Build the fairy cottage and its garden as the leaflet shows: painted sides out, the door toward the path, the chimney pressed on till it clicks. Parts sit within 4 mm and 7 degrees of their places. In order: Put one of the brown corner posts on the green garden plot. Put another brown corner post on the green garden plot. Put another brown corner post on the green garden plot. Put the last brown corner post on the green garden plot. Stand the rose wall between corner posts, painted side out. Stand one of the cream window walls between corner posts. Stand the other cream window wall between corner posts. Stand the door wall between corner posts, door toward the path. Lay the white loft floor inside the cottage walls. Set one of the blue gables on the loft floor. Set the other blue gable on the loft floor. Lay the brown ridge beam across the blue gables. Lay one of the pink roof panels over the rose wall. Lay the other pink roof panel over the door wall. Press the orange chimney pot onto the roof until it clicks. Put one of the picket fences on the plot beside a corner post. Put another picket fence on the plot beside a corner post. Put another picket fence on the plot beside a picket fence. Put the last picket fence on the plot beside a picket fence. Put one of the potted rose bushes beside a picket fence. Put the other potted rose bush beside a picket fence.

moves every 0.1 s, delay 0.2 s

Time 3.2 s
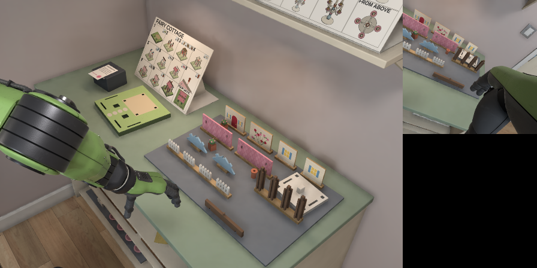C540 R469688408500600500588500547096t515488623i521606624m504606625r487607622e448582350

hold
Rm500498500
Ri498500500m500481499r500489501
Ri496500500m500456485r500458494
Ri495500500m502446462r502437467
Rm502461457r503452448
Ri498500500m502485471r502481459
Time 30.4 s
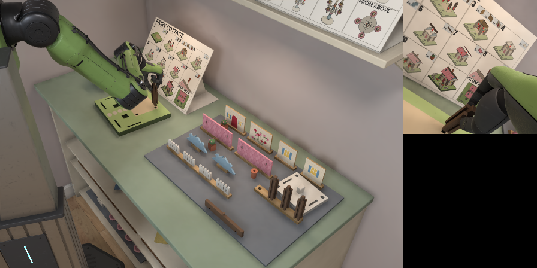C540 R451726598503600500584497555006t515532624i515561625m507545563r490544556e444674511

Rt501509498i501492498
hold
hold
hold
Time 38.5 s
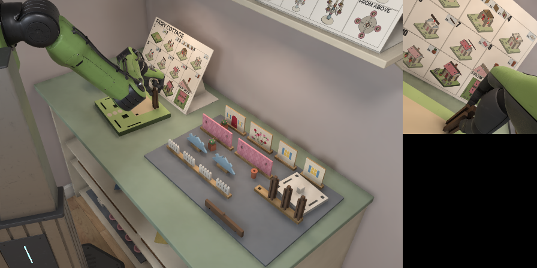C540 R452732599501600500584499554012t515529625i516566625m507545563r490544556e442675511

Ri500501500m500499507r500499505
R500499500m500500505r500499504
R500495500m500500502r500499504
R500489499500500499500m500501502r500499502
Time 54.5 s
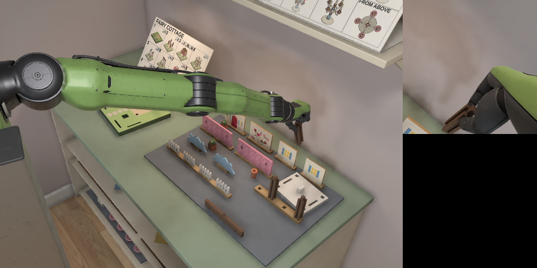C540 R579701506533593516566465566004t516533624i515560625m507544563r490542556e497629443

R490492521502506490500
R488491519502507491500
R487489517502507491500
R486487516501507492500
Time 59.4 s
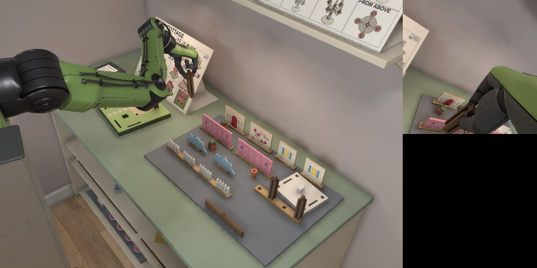C540 R489685559514599493593489535004t516533624i515560625m507544563r490542556e462650479

R497502504 B557501520
B562501520
B564501520
R499499499 B563501521
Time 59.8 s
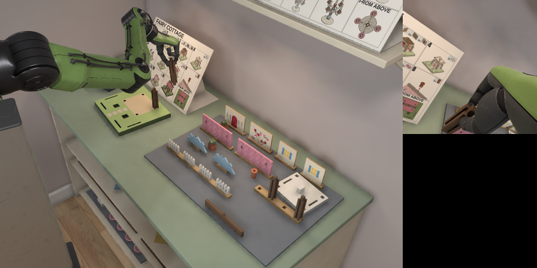C540 R469686584514599493591490540004t516533624i515560625m507544563r490542556e449650500

B560501520
B553501517
R501499499 B543501514
B532500510
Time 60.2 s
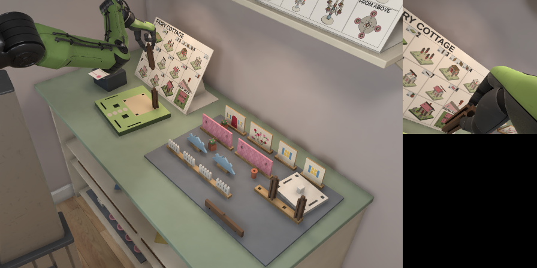C540 R445686612515599494589490545004t516533624i515560625m507544563r490542556e430650527

B519500505
hold
hold
hold
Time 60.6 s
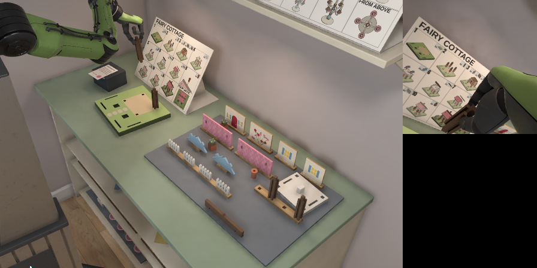C540 R434686624515599494587490548004t516533624i515560625m507544563r490542556e419650541

hold
hold
R499507502
R500514502501499501500
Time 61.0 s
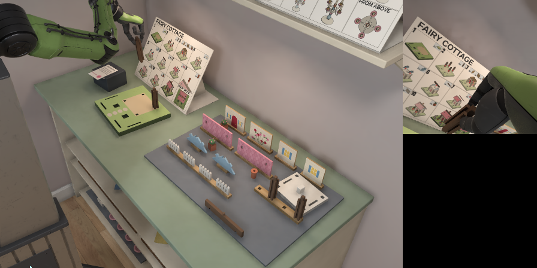C540 R435686623515599494587490548004t516533624i515560625m507544563r490542556e419650541

R500520502501498501500
R500522502501498501500
R500523502501498501500
R499523502501498502500
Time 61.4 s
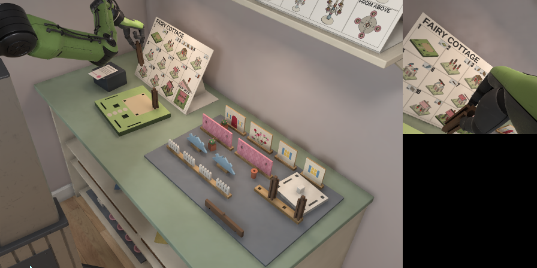C540 R435692624514599495587490549004t516533624i515560625m507544563r490542556e418652540

R499523501
R499523500501498502500
R499523500
R499523499501498502500
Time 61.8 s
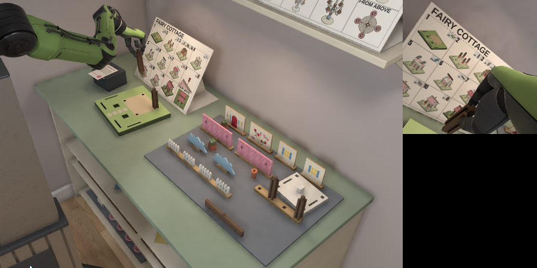C540 R435702625511599497586492551004t516533624i515560625m507544563r490542556e417654539

R499523499
R499523498501498502500
R499523498
R500522498501499502500
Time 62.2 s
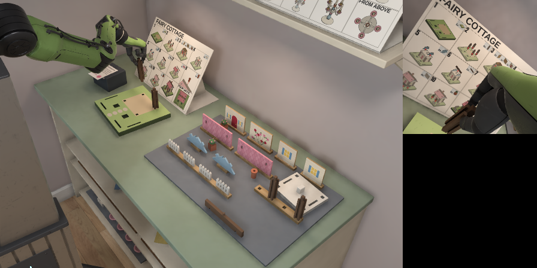C540 R434712625509600498585494553004t516533624i515560625m507544563r490542556e415657538

R501520498501499502500
R501518499501499502500
R501515499
R500511499501500501500
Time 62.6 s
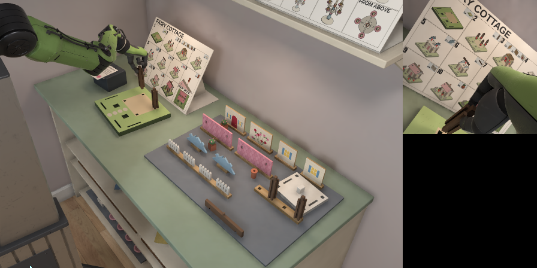C540 R434721624506600499584495555004t516533624i515560625m507544563r490542556e414659537

R500506499501500501500
hold
R500500500
hold
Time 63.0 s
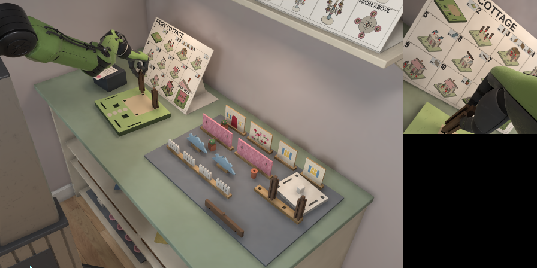C540 R434726624505600500584496555004t516533624i515560625m507544563r490542556e412660537

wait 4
R500499501
hold
hold
hold
R500500499
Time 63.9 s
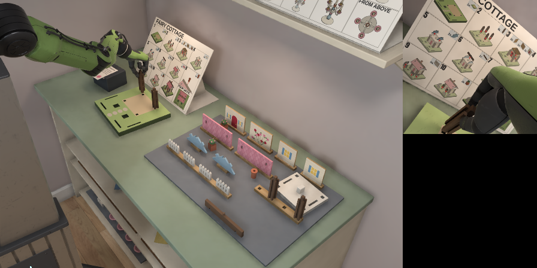C540 R434725624504600500583496555004t516533624i515560625m507544563r490542556e412659537

R501501498
R501502498
R501502499
R501503500
R500504500
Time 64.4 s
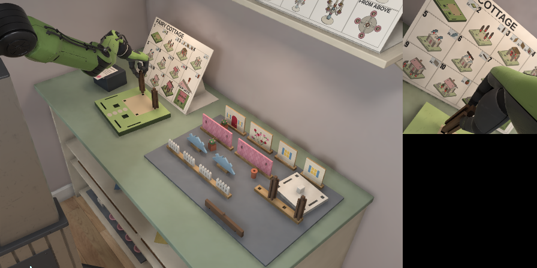C540 R435726623505600500584496555004t516533624i515560625m507544563r490542556e412660537

R500504500
R500504500500500500500
R500504500
R500504500500500500500
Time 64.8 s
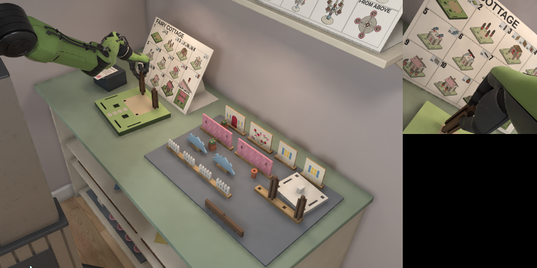C540 R435728623504600500583497555004t516533624i515560625m507544563r490542556e412660537

R500503500501500500500
hold
R500500499500500500500
hold
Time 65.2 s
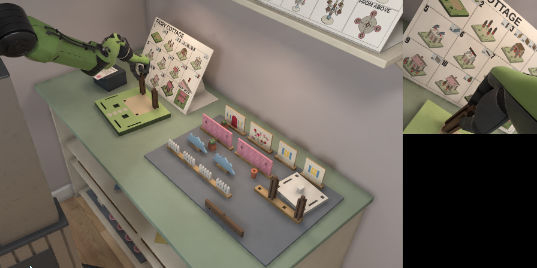C540 R435729623503600501583497555004t516533624i515560625m507544563r490542556e411660538

hold
R500500500
R500501500
R500502500
R500503499
R500504499
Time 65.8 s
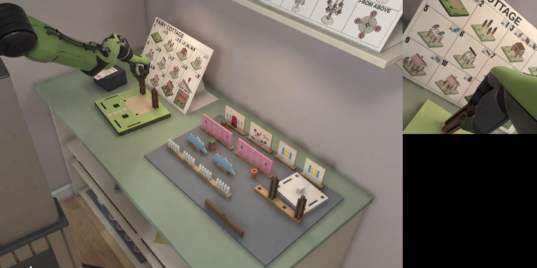C540 R435729623503600500583497555004t516533624i515560625m507544563r490542556e411660538

R501504499500500500500
R500502500
R500501500
R500501500500500500500
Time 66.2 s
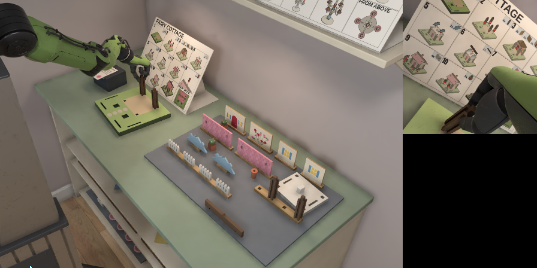C540 R436731623503600501583498555004t516533624i515560625m507544563r490542556e411660538

hold
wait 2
Rt502515495i503485495r500501500
Rt501505499i501495499r500501500
Rt500499500i500501500r500499500
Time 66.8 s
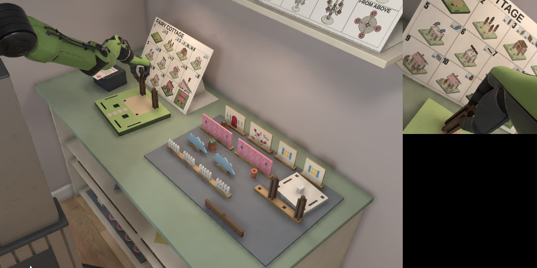C540 R436731623502600501583498556005t516533624i516560625m507544563r490543556e411659538

Rt499498500i499502500r500499500
Rt500497500i500503500
Rt500497500i500503500
Rt500492500i500508500m500501503r500499504
Rt500494500m500499504r500499505
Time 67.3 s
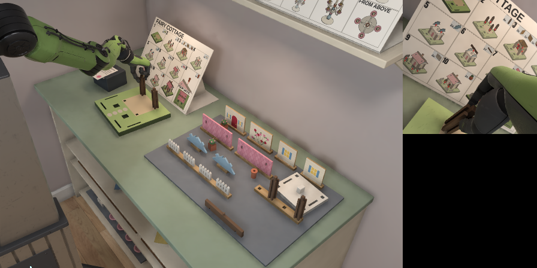C540 R436731623502600501583498556010t515530624i515564626m507544563r490542556e411660538

Rm499498508r500499505
Rm499499507r500499506
R500499500m500500506
R500495500m500500502r500500503
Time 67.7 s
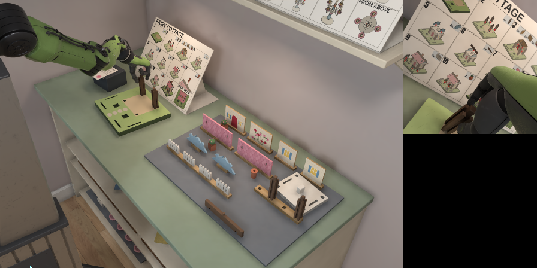C540 R436731623502600501583498556019t515523624i515571626m506543570r490541561e411660538

R500491500500501499500m500501502
R499487500500501498500r500500501
R499484500500501498500
R500482500500501497500
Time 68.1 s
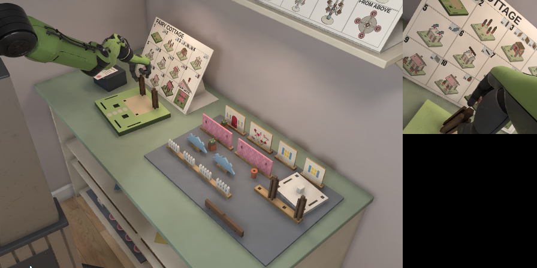C540 R436729623503600501584497555019t515523624i515571626m506543574r490540565e411660538

R501482498500501497500t500496500i500503500
R507486492499502496500t500495500i500504500
R514490483498503494500
R521491473497503491500
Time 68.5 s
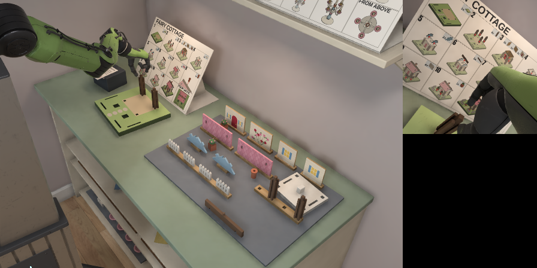C540 R436722623508600501584493554022t515521624i515573626m506544574r490540566e415660536

R524490465496503489500
R524488460496504487500
R521487457496503487500
R518487456496502486500
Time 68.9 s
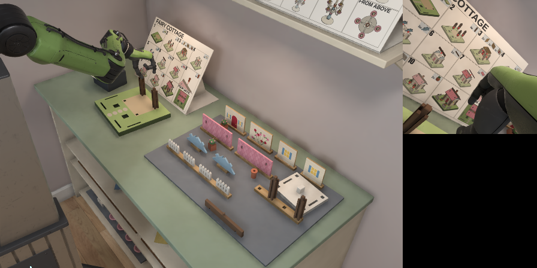C540 R446717610522597496585483550026t515518624i515575626m506544575r490540566e425661528

R516487455496501486500
R515489456497499487500
R515493458498498488500
R516500461498496490500
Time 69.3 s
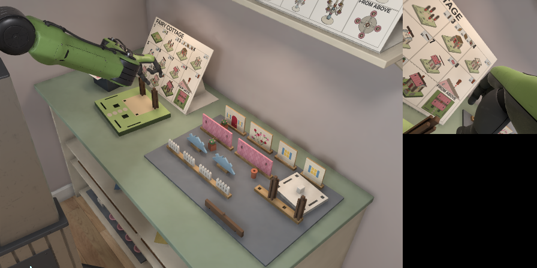C540 R454712591541591491581469549026t515518624i515575626m506544575r490540566e439657517

R519506466498494492500
R522513471499492495500
R524517475499491499500
R522518479499491501500
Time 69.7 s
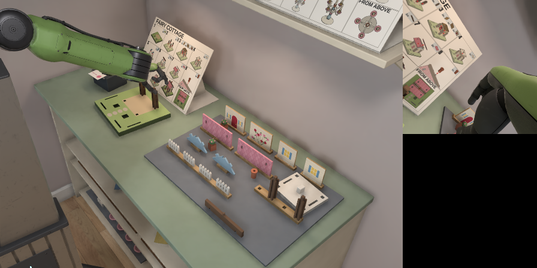C540 R462712576553584493572459556026t515518624i515575626m506544575r490540566e451648509

R518516482499493502500
R512513486499495502500
R508509490499497502500
R504505495
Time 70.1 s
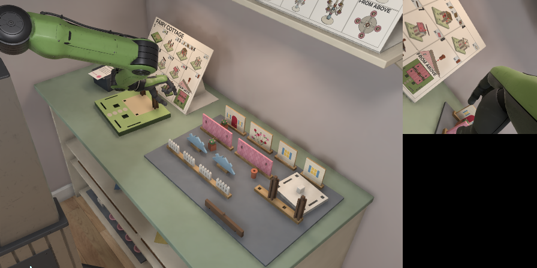C540 R471719567553585498565461565026t515518624i515575626m506544575r490540566e457639504

hold
hold
hold
B499500500
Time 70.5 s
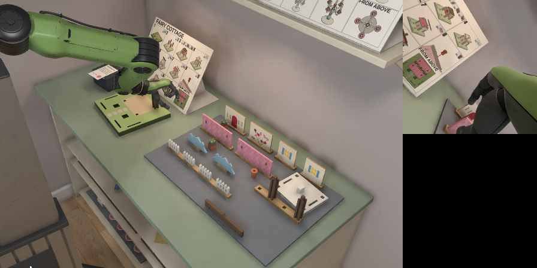C540 R472721565552586499565462566026t515518624i515575626m506544575r490540566e458637503

B493500497
B481500493
B466500487
B454501481
B445501477
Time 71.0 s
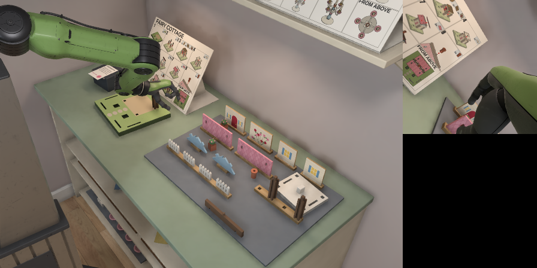C540 R474721563552585498565462566026t515518624i515575626m506544575r490540566e461637500

R502499496 B440502477
B437502477
B439501478
B445501481
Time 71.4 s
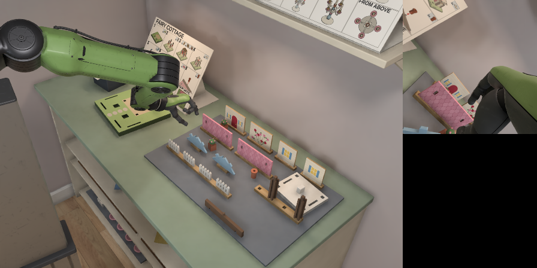C540 R494721536551586495569462562026t515518624i515575626m506544575r490540566e476637475

B454501483
B465501487
R498500503 B478500493
hold
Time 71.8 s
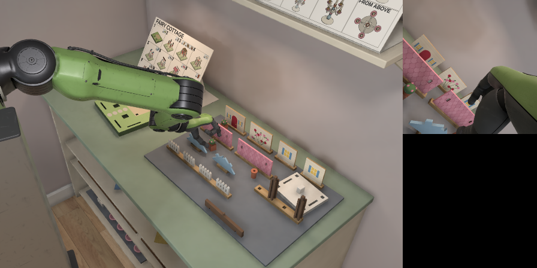C540 R512721507551586492573462557026t515518624i515575626m506544575r490540566e490637448

hold
hold
hold
hold
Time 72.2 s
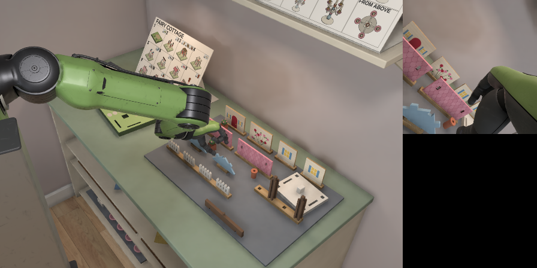C540 R516721500551586492573462556026t515518624i515575626m506544575r490540566e493637441

hold
R500496500e500497500
R499489501e500489500
R499481501e500481500
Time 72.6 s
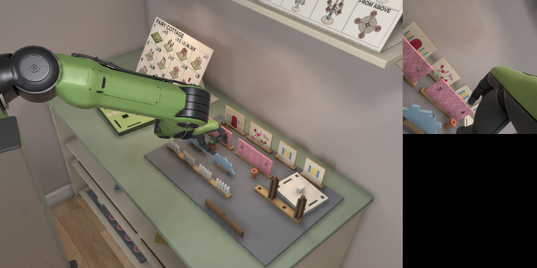C540 R516721501551586492573462556026t515518624i515575626m506544575r490540566e493637441

R500475500e501476501
R500473499e501474501
R500476499e500476500
R500483500e500482499
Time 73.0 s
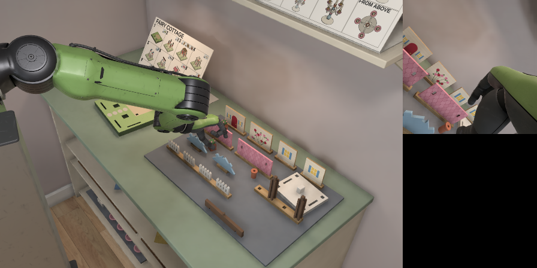C540 R515714501551585492573462556026t515518624i515575626m506544575r490540566e493630442

R500492501
hold
hold
hold
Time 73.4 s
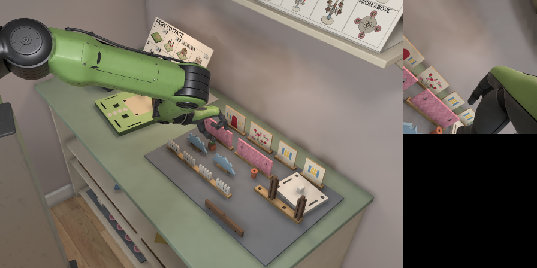C540 R515706501551586492573462556026t515518624i515575626m506544575r490540566e493622441

hold
R503502499500499501500
R508506499500499502500
R513510498501499503500
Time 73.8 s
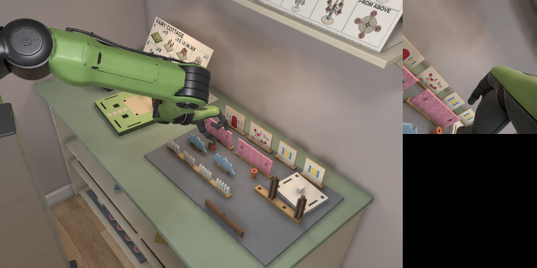C540 R515706501551586492573462556026t515518624i515575626m506544575r490540566e493623441

R515512497501498505500
R516512496501497505500
R516510496501498505500
R516509496500498504500
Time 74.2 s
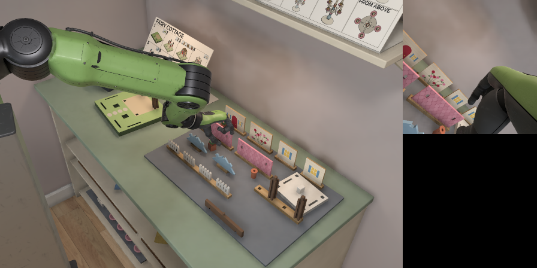C540 R521711500547588494573465558026t515518624i515575626m506544575r490540566e494622441

R516509495500498504500
R516509495500498505500
R516508494501499505500
R517507493501499505500
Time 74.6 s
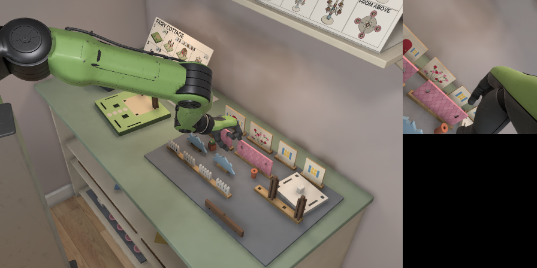C540 R528715498541591496574470560026t515518624i515575626m506544575r490540566e494621440

R516506492500498505500
R516505492500498505500
R515504492500499505500
R515503492500499505500
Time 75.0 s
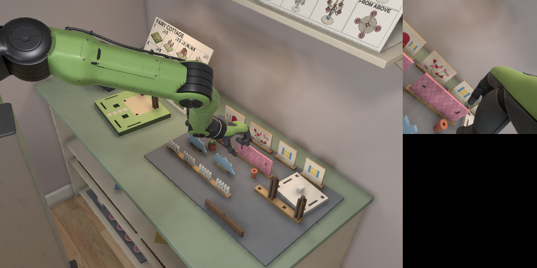C540 R534719495534594497574475562026t515518624i515575626m506544575r490540566e495620439

R515503491500499505500
R515502490500499505500
R515501489500499505500
R515500490500499505500
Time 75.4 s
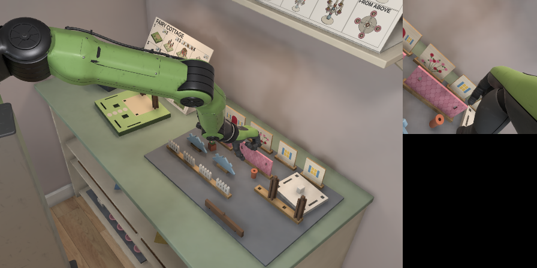C540 R541720492527596498575480563026t515518624i515575626m506544575r490540566e495618438

R514499489500500505500
R514499488500500505500
R514498489500499505500
R513497488499499505500
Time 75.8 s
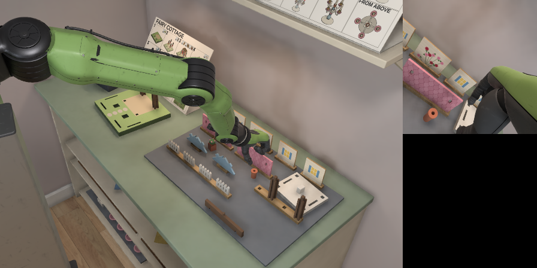C540 R547720487520598498576486564026t515518624i515575626m506544575r490540566e496617437

R513496488499500505500
R512495488500500505500
R512494487500500506500
R512493487499500505500
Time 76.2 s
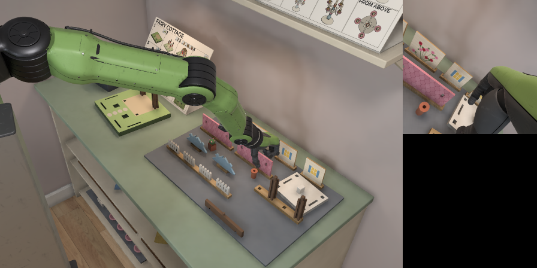C540 R552719482512599497576493564026t515518624i515575626m506544575r490540566e496616436

R511493487499500505500
R510492487499500505500
R510491486499500505500
R510492486500500505500
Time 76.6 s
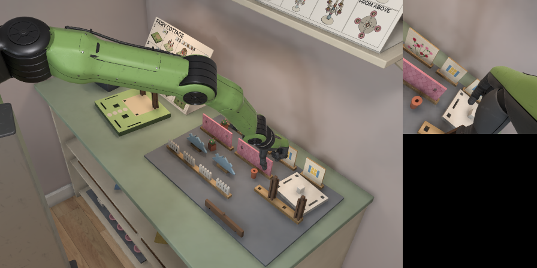C540 R557717477504600496576499564026t515518624i515575626m506544575r490540566e497615435

R509495487501500504500
R506502491502499501500
R501509496503499499500
R499511498503500498500
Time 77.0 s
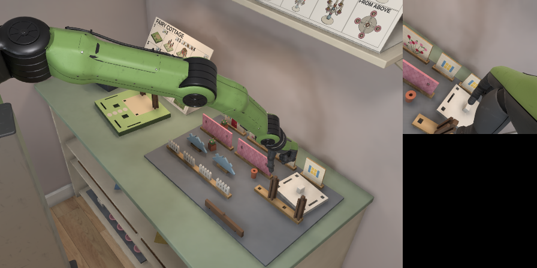C540 R561714471498600496576504565026t515518624i515575626m506544575r490540566e497615434

R499509500502500498500
R499505500
hold
hold
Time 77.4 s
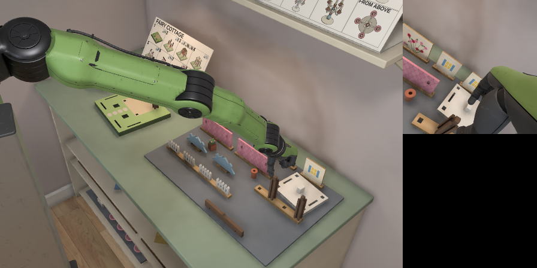C540 R561718471500600499576501565026t515518624i515575626m506544575r490540566e495621431

hold
R499501501501500500500
R499501502501499500500
hold
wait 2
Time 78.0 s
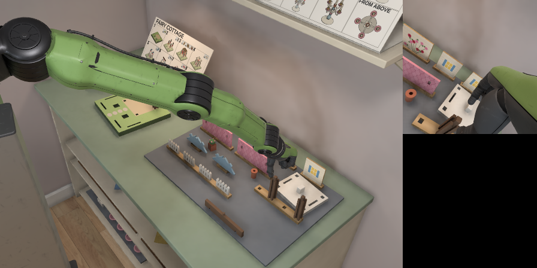C540 R561719471500600500575500566026t515518624i515575626m506544575r490540566e495622431

R499502500
R499509500e500509500
R500517500e500518500
R501523501e500524500
R501523501e500524500
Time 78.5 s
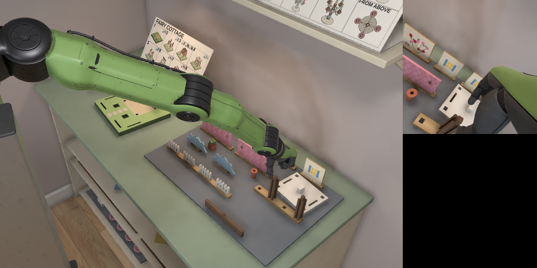C540 R560720471500600500575500566026t515518624i515575626m506544575r490540566e494624431

R500520500e501519500
R500511500e500511500
hold
hold
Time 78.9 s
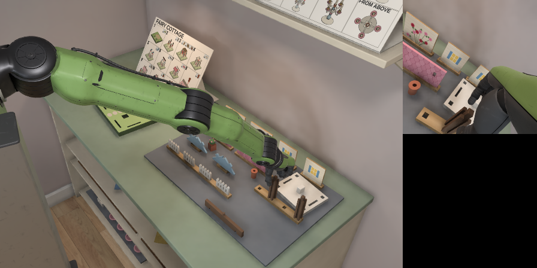C540 R561730471500600500575500566026t515518624i515575626m506544575r490540566e494634431

hold
hold
hold
Rt500506500i500494500
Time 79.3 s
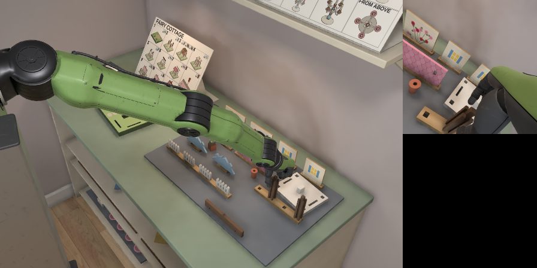C540 R561731471500600500575500566026t515518624i515575626m506544575r490540566e494634431

hold
Rt500506500i500494500
Rt500504500i500494500
Rt500504500i500494500
Rt500504500i500494500
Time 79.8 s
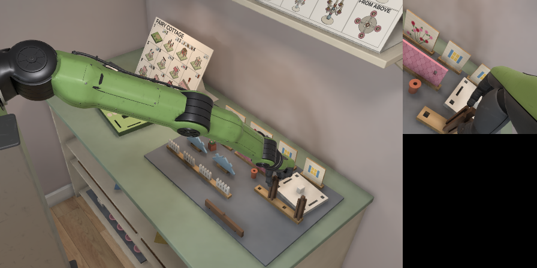C540 R561731471500600500575500566018t515524624i516570626m506544575r490540566e494634431

Rt499504500i500493500
Rt499504500i500493500
Rt500504500i501493500
Rt501504499i501494498
